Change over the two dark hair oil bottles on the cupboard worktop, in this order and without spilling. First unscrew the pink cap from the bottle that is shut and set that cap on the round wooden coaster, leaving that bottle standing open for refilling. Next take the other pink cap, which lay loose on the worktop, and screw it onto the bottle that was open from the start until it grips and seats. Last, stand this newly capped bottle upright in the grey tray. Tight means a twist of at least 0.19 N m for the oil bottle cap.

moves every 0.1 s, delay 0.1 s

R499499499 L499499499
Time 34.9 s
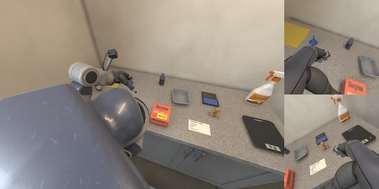C542 R608584273444553564579510561096t515488623i521606624m504606625r487607622l472604602e579619196 L488578358573568510522490403096t515512623i521394624m504394625r487393622l472396602e426602288

hold
Li501500500r500511501l500502501
Li502500500m501500500r500542494l502524507
Lm502500500r502564467l506554496
Li502500500r503552448l507562468
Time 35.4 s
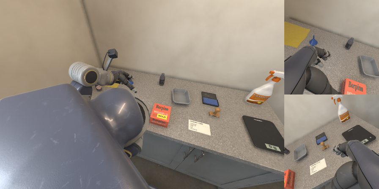C542 R608584273444553564579510561096t515488623i521606624m504606625r487607622l472604602e580619197 L488578358573568509522490403096t515512623i522395624m504394625r487422620l473410608e426602288

Lr502525456l504538454
Ll502512462
Lr500500495l500500484
Lr500499495l501500495
Lr500500498
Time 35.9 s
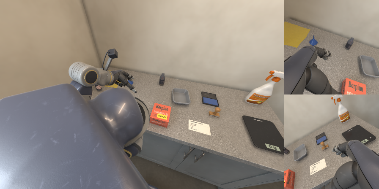C542 R608584273444553564579510561096t515488623i521606624m504606625r487607622l472604602e580619197 L488578358573568509522490403096t515512623i524395624m506394625r490461569l479462561e426602288

Ri501500500r500489501l500498501 Lr500500498
Ri502500500m501500500r500458494l502476507 Lr500500498
Rm502500500r502436467l506446496 Lr500499499l500500499
Rr503448447l507438468 Lr500499499
Ri501500500r502476456l504462454
Rl502488462
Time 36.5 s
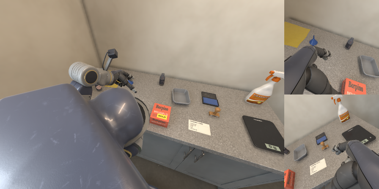C542 R608584273444553564579510561096t515488623i523606624m506606625r489543592l477551598e580619197 L488578358573568509522490403096t515512623i524395624m506394625r490460567l479461560e426602288

Rl500500484
Rr500501495l501500494 Lt500499500i500501500m500501500
Rr500500498l500500498 L494502502500497500500t500491501i500508501m500509500
Rr500500498 L485504506501494500500t500489501m500512500
Rr500500498 L473508512501489501500t500492501i500507501m500505500
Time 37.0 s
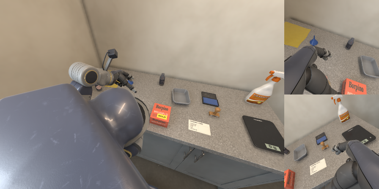C542 R608584273444553564579510561096t515488623i524605624m506606625r490540568l479539560e580619197 L487579359572568511524490404096t515510623i524397625m506396625r490460566l479461559e426602287

Rr500500498 L462512517501484502500t500498500i500502500
L458514520501482502500t500492501i500505500m500504500r500500499
L458515522501482502500t500499500i500502500m500503500e509511493
L457516523501481502500t500492501i500503501m500504500e509510497
L457516523500481502500t500503500i500499500m501500500e507508498
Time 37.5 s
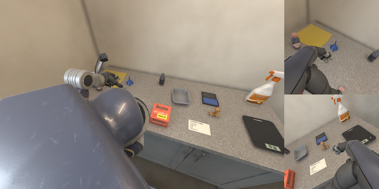C542 R608584273444553564579510561096t515488623i524605624m506606625r490540566l478539560e580619197 L468585370565570531550492414077t515498625i524406625m506406625r490460566l479461559e430607282

L457516522500481502500
L457516522501481502500t500504499
L458515523501481502500
L460514523500481502500
L460513523500481502500
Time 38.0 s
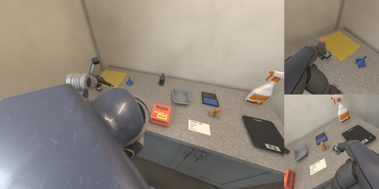C542 R608584273444553564579510561096t515488623i524605624m506606625r490540566l478539560e580619197 L443595384547571552577494437080t515500624i524405626m507406625r490460566l479461559e433610282

L460513522500481503500
L460513522500480503500
L461514524500480502500
L461515525500481502500
L461514525500481502500
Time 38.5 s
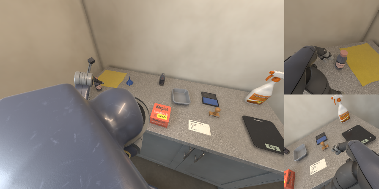C542 R608584273444553564579510561096t515488623i524605624m506606625r490540566l478539560e580619196 L420603397523573564595497468080t515501624i524405626m507406625r490460566l479461559e432609290

L466514524500483502500
L474515523500488502500
L485514519500493501500
L495511512
L499506506501499500500
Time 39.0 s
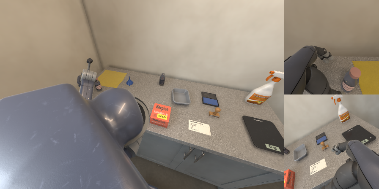C542 R608584273444553564579510561096t515488623i524605624m506606625r490540566l478539560e580619196 L404612410505575566600500493080t515501624i524405626m507406625r490460566l479461559e431606301

L500501501501499500500
hold
hold
L500500499
hold
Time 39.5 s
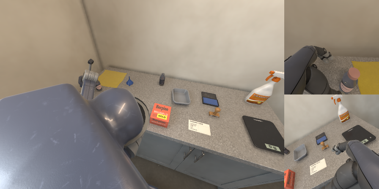C542 R608584273444553564579510561096t515488623i524605624m506606625r490540566l478539560e580619196 L404614412504574567600500494080t515501624i524405626m507406625r490460566l479461559e432606303

hold
L499498498
hold
hold
L499500499t500498500m500501500
L500506504t500494500i500504500m500505500
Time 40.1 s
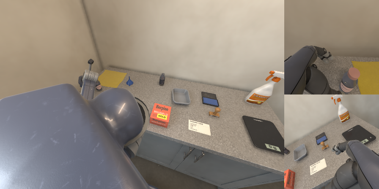C542 R608584273444553564579510561096t515488623i524605624m506606625r490540566l478539560e580619196 L403614412504574567600500494080t515501624i524405626m507406625r490460566l479461559e432606303

L501512511t500494500
L502517518i500504500m500505500
L502520521i500501500m500501500
L502520519t500493500i500503500m499503500
L501517515t500499500m500501500
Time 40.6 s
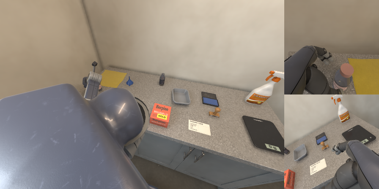C542 R608584273444553564579510561096t515488623i524605624m506606625r490540566l478539560e580619196 L404623421504574567600500494069t515494624i524410625m507411625r490460566l479461559e433606308

L500515512t500501500m500501500
L500514510
L500511508
L500507505
L500503502
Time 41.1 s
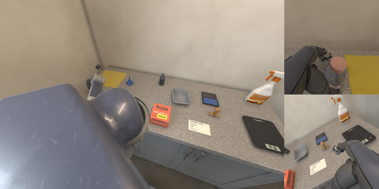C542 R608584273444553564579510561096t515488623i524605624m506606625r490540566l478539560e580619196 L405631428504574567600500494067t515494624i524412625m507412625r490460566l479461559e436605313

hold
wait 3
Lt500494500i500505500m500505500
hold
Li500505500m500505500
Lt500495500i500505500m500505500
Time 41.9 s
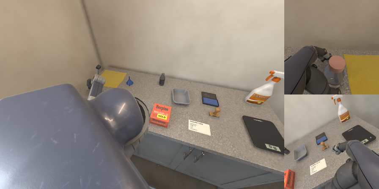C542 R608584273444553564579510561096t515488623i524605624m506606625r490540566l478539560e580619196 L405632428504574567600500494060t515490624i524416625m506416625r490460566l479461559e436605314

Lt500496500i500505500m500505500
Lt500496500i500505500m500505500
Lt500496500i500505500m500505500
Lt500496500i500505500m500505500
Lt500496500i500505500m500505500
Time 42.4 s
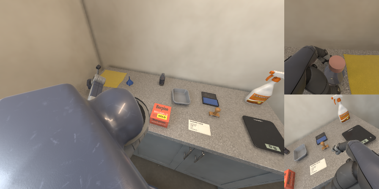C542 R608584273444553564579510561096t515488623i524605624m506606625r490540566l478539560e580619196 L405632428504574567600500494047t515485624i524423626m506423625r490460566l479461559e436605314

Lt500501500i500505500m500501500
Lt500496499i500502499m500502499
Lt501486498i499505499m500506498r500500498l500499498
Lt501477496i499508498m500509497r500500497l501500497
Lt502477496i499509498m499510497l501499497
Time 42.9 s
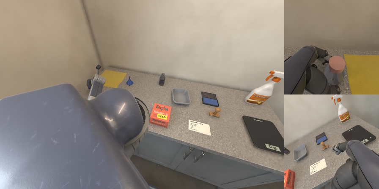C542 R608584273444553564579510561096t515488623i524605624m506606625r490540566l478539560e580619196 L405632428504574567600500494043t515484624i524426625m507426625r490460565l479461559e436605314

Li499511498m499512497r500500497l501499498
Lr500500497l501500498
L500497499l500500498
L501487498t501478495m500511497r500500497l500500498e500500501
L503477495
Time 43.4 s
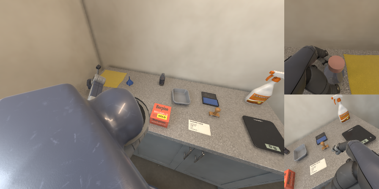C542 R608584273444553564579510561096t515488623i524605624m506606625r490540566l478539560e580619196 L405631428504574567600500494041t515482624i524427625m506426625r490460561l479460555e436605314

L510478483500501500500r500499497l500499498
L518485469500502500500
L524491460500503500500
L525494457500504500500r500499499l500499499
L525495455500504500500
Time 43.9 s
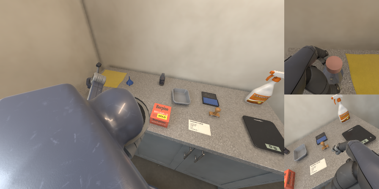C542 R608584273444553564579510561096t515488623i524605624m506606625r490540566l478539560e580619196 L412622416505574567600500492040t515482624i524427625m506426625r490459558l479459552e436610305

L526495455500503499500
L526494454500503499500r499499499
L526495454500504500500
L526496454499504500500e533521468
L527496456499504500500e539521471
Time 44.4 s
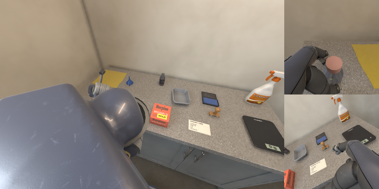C542 R608584273444553564579510561096t515488623i524605624m506606625r490540566l478539560e580619196 L427619392509574567599501486040t515482624i524427625m506426625r490458557l478458551e446621285

L528496460500504499500e542518474
L530496464500504499500e546516478
L532496469499505500500e545511482
L533494475500506500500e520501478
L535494479500506500500e493492472
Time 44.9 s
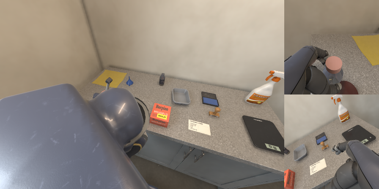C542 R608584273444553564579510561096t515488623i524605624m506606625r490540566l478539560e579619197 L443617372514574566598500479040t515482624i524428625m506426625r490458556l478458551e469630272

L540495483499508499500
L545494490499510499500
L550494500499511499500
L552496509500512500500
R500500500 L550498515500512500500
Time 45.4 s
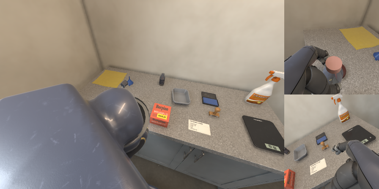C542 R608584273444553564579510561096t515488623i524605624m506606625r490540566l478539560e580619197 L467613365524574563593500464040t515482624i524428625m506426625r490458556l478458551e467628267

L546499519500511500500
L544500521500511499500
L543500522500512499500
L543499522500511500500
L543498522500511500500
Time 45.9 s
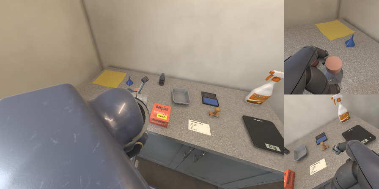C542 R608584273444553564579510561096t515488623i524605624m506606625r490540566l478539560e579619196 L494613376537574556583500444040t515482624i524428625m506426625r490458556l478458551e486634280

L544497524501511500500
L544497524501511500500e542492516
L544497521500512499500
L545497516500513499500
L547497508501514500500
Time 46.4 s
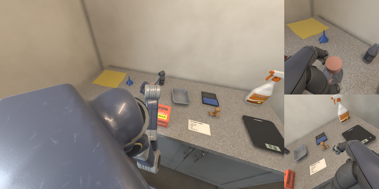C542 R607584273444553564579510560096t515488623i524605624m506606625r490540566l478539560e579619196 L519612388548575546569500428040t515482624i524428625m506426625r490458556l478458551e509630290

L548497500501516500500
L547495491500517500500
L545494484500518499500
L543496478500518499500
L541497474500518500500
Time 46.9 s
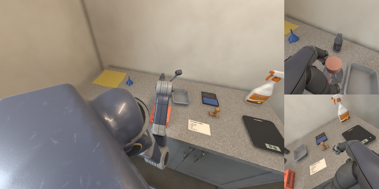C542 R607584273444553564579510561096t515488623i524605624m506606625r490540566l478539560e579619196 L546610387560575529544500410040t515482624i524428625m506426625r490458556l478458551e516628293

L539497471500518500500
L536498470500518499500
L534505471500518499500
L529514475500516500500
L518525483500514500500
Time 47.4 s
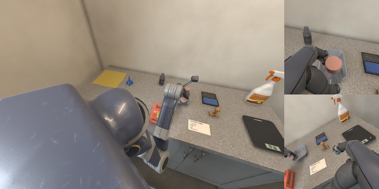C542 R607584273444553564579510561096t515488623i524605624m506606625r490540566l478539560e579619196 L568610371567574507511500401040t515482624i524428625m506426625r490458556l478458551e514628290

L508531490500511500500
L502530495500507499500
L501525497500505499500
L501519498500503500500
L501515498500501500500
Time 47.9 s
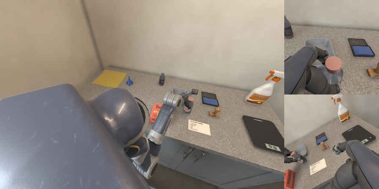C542 R607584273444553564579510561096t515488623i524605624m506606625r490540566l478539560e579619196 L574625365567574495492500400040t515482624i524428625m506426625r490458556l478458551e503632286

L500513498
L499509499
L498504500
hold
hold
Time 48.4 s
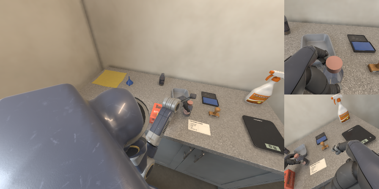C542 R607584273444553564579510561096t515488623i524605624m506606625r490540566l478539560e579619197 L575631365567574494491500400040t516482624i524427625m506426625r490458556l478458551e499633285

L499500500500500500500
hold
Lt499478495m500511497r500499499l500500499
hold
hold
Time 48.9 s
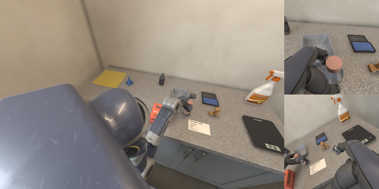C542 R607584273444553564579510561096t515488623i524605624m506606625r490540566l478539560e579619196 L575631365567574494491501400040t516482624i524427625m506426625r490458556l478458551e499633285

L499499500
hold
hold
hold
R495505509501502500500t500506501i500492501m500493500 L499502499t500487498i499506499m500507498
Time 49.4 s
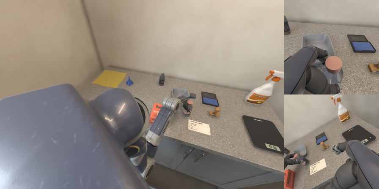C542 R607584273444553564579510561096t515488623i524605624m506606625r490540566l478539560e579619196 L575631365567574494491500400040t515482624i524428625m506426625r490457556l478458551e499633285

R491512520502504500500t500512501m500488500 L499504499t500498500i500501500m500501500
R487518531502505500500t500508501i500493501 L498503499500501501500t500501500i500499500m500499500
R485521540502506499500t500506500i500496500m500495500 Lt499502500i500498500m500498500
R484522543503508499500t500504501i500497500 L500501501t499503500i500496500m500496500
R484523542503508499500t500511501i500494500m500496500r500501498l501501498 Lt499506500i500493500m500494500r500501501l500501501
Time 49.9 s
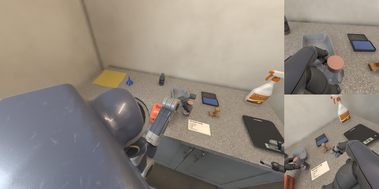C542 R603591286449551569583508555083t515498624i524596626m506595625r490540566l478539560e571624200 L575632364566575494490500400044t516484624i524426625m507424625r490457556l478458551e498633285

R483526542503508499500t499500500i500499500m501500500r500501500l501500500 Lt500513500i500485500m500486500r500501502
R483529542503508500500t500497499 L499497499501500499500t500515500i500483500m500484500r500502506l500501504
R482528542504508500500t500495499i500502500m500502500r500500501l500500501 L496488499t500511500m500488500r500501505l501502505
R482526541504509499500 L493477499500501500500l501501506
R483525540503509499500 L490465500500504501500r500502503l501500503
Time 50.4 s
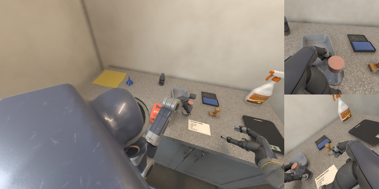C542 R594606310460547579590505543079t515500624i524594626m507594625r490541566l479539559e560629203 L574630365567574494490501400078t515499625i524407626m507407626r490459561l478460554e499633285

R483524539503508499500 L489458501501508502500r500501503l500499503
R483524541503508499500 L494467501502515504500l500500502
R482524542503508499500 L499481501503523506500r500500502
R485521538503507499500 L501490501503526507500r500500502
R488516531502505499500 L502492501504526506500l501501501
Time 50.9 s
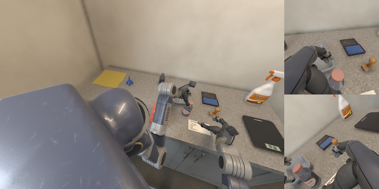C542 R585619333473543586596501530080t515500624i524594626m506595625r490540566l479539560e555628211 L571614365559578482468502405081t515501624i524406625m507406626r490460565l478460559e515628295

R493509521 L503492499504526506500r500499501
R495505512 L503491498505526506500l501500500
R498502505 L504491498506526505500
L504492499506526504500
L503492499506526503500
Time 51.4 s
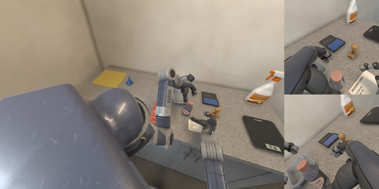C542 R581625344477542588597500526080t515500624i524594626m506595625r490540566l479539560e553626218 L572610364536586464426503433081t515501625i524406625m507406626r490460566l479461560e524619311

L503492499506526503500
L503493498507526502500
L504492498507526502500e499485523
L504491498507526501500e487487529
L504492498508525501500e480487532
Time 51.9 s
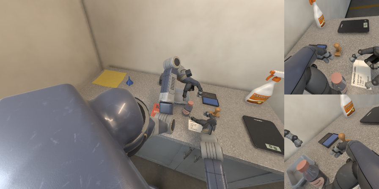C542 R581625344477542588597500525080t515500624i524594626m506595625r490540566l479539560e553626218 L573606364512592463402504479081t515501625i524406625m507406626r490460566l479461560e526610324

L503493497507525501500e480486530
L502493497507525500500e483483527
L502493497507526498500e487481524
L503493496506526498500e490479521
L502493497506525497500e492477520
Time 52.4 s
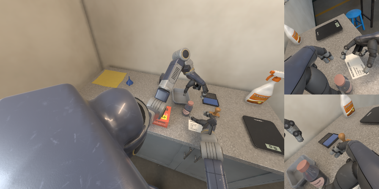C542 R581625344477542588597500525080t515500624i524594626m506595625r490540566l479539560e553626218 L574603364495597476404502529081t515501625i524406625m507406626r490460566l479461560e516601340

L501493498506525496500e493476518
L501493498506525496500e494475517
L501493497506526496500e495473516
L501494497506526495500e497474513
L501497497505525495500e498476510
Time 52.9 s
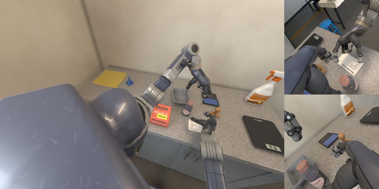C542 R581625344477542588597500525080t515500624i524594626m506595625r490540566l479539560e553626218 L575600364492599491430501571081t515501625i524406625m507406626r490460566l479461560e512588350

L500507497504522495500
L500515498503518496500e501495501
L500514498502513497500e501497501
L499508498501508498500e501499500
L499504498500504499500
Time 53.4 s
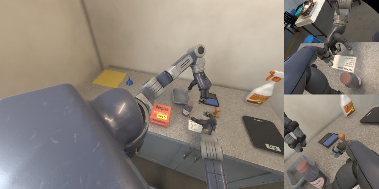C542 R581625344477542588597500525080t515500624i524594626m506595625r490540566l479539560e553626218 L576604364499600500462500592081t515501625i524406625m507406626r490460566l479461560e511582352

hold
hold
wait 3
R500499498
R500499497 L499498498
hold
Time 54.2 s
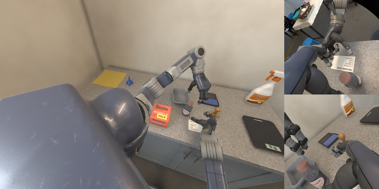C542 R581625344477542588597500525080t515500624i524594626m506595625r490540566l479539560e553626218 L576605364500600500465500594081t515501624i524406625m507406626r490460566l479461560e512582352

hold
R499499499
R499500501t500505500i500497500m500496500 L499501498t500496500i499504500m500504500
R496504509t500506500i500496500m500495500 L497509498t500489500i499512500m500512500e494502501
R493508518i500496500m500495500e503493515 L495517498t500489500i500512500e489504503
R490511524t500501500i500501500m501500500e502490520 L495522499t500489500i500510500m500511500e489505502
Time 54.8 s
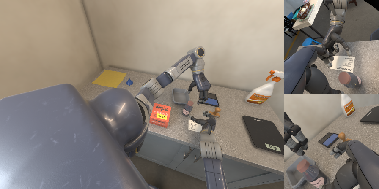C542 R581626346477542588597500525074t515503624i524592626m506592625r490540566l479539560e553626219 L575607364500600500465500594072t515497625i524410625m507410626r490460566l479461560e510582353

R489512526t500507500i500497500m500497500r500500499l500500499e499489523 L498523499t500497500i500501500m500502500e492504501
R491511524t500501500m500498500r500499500l501500500 L500520499t501490499i500505500m500505499r500500498l500500498e496503500
R493509521t500506500i500497500m500497500r500500499 L500515499t500501500i500501500m500501500r501500500l500501500e499505498
R495507516t500498500m500499500r500500501l500500501 L500507498t500493499i500505499m500506499r500500499l500500499
R496505511t500498500 Lt500502500i500499500m499500500r500500501l500500501
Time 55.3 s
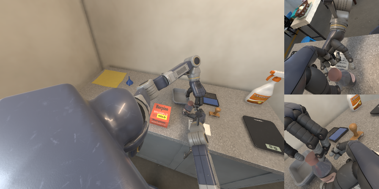C542 R576632360477542588597500525065t515508624i524588626m506588625r490540566l479539559e553620230 L574618364500600500465500594049t515484624i524421625m507421625r490460565l479461559e506585353

R497502504 Li500499500m500499500
Rt500498500
Lt500501500
hold
Rt500505500i500497500m500496500 Lt500496500i500504500m500504500
Ri500496500m500495500 Lt500495500i500505500m500505500
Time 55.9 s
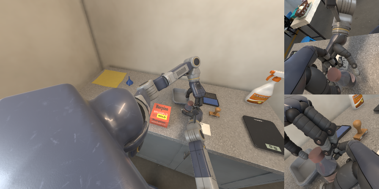C542 R575634363477542588597500525067t515506624i524588626m506588625r490540567l478539560e552618233 L575619364500600500465500594051t515486624i524420625m507420625r490460566l478461559e506585353

Rt500505500i500496500m500495500 Li500505500m500505500
Rt500505500i500496500m500495500 Lt500496500i500505500m500505500
R500499499t500504500i500496500m500495500 L499499498t500496500i500505500m500505500
Rt500504500i500495500m500495500 Li500505500m500505500
Rt500504500i500495500m500495500 Lt500496500i500505500m500505500
